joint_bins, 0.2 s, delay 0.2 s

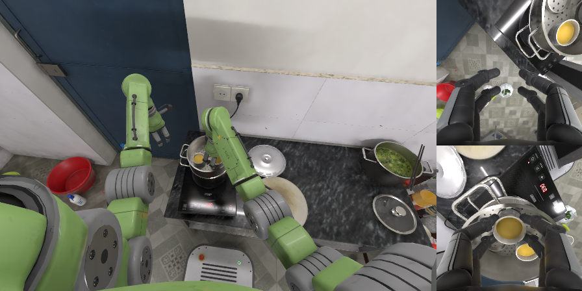R joints -33 7 49 51 129 135 15, 487 65 1001, 0 0 -100, -85 53 0, 33, tips 19 -24 146, 18 25 146, -18 25 146, -18 -24 146. L joints 15 -1 75 35 61 -146 90, 523 307 1063, -5 -6 -100, -69 -72 8, 31, tips 18 24 147, 18 -24 147, -18 -23 146, -18 24 147. Torso joints 848. Base. Camera 105 11 1682, 55 7 -83, 12 -99 0

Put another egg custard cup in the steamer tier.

128 129 126 128 129 126 130 37 128 128 128 128 128 128 128 128 128 128 128 128 128 128 128 128 128 128 128 64 128 128 128 128 128 128 128 128 128 128 128 128 128 128 128 128
